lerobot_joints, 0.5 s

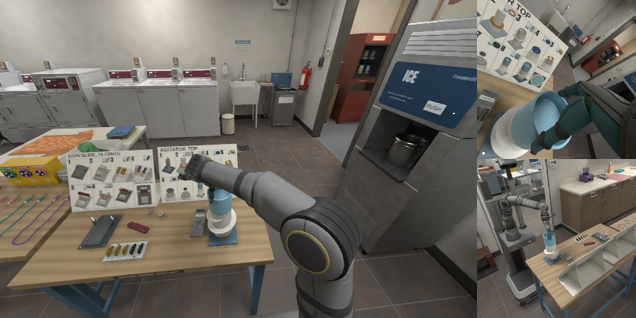R joints 3 16 41 93 -49 65 83, 498 173 259, 1 1 -100, 87 -49 1, 81, tips 13 -13 102, 18 88 105, 3 87 105. Torso joints 526. Base. Camera 26 149 718, 83 -9 -56, -11 -99 0
{"j1.pos": 2.8, "j2.pos": 16.1, "j3.pos": 41.3, "j4.pos": 92.7, "j5.pos": -49.4, "j6.pos": 65.4, "j7.pos": 83.1, "grip.pos": 100, "thumb_x.pos": 12.7, "thumb_y.pos": -12.6, "thumb_z.pos": 102.3, "index_x.pos": 18.2, "index_y.pos": 87.9, "index_z.pos": 104.7, "middle_x.pos": 3.4, "middle_y.pos": 87.2, "middle_z.pos": 105.1, "t1.pos": 526.4, "forward.pos": 0.0, "left.pos": 0.0, "turn_left.pos": 0.0}

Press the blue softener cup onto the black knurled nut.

{"j1.pos": 3.0, "j2.pos": 15.6, "j3.pos": 41.4, "j4.pos": 92.1, "j5.pos": -48.5, "j6.pos": 66.1, "j7.pos": 81.9, "grip.pos": 89, "thumb_x.pos": 13.2, "thumb_y.pos": 14.3, "thumb_z.pos": 106.3, "index_x.pos": 17.1, "index_y.pos": 71.0, "index_z.pos": 108.6, "middle_x.pos": 3.3, "middle_y.pos": 81.2, "middle_z.pos": 106.1, "t1.pos": 526.2, "forward.pos": 0.0, "left.pos": -0.1, "turn_left.pos": 0.0}
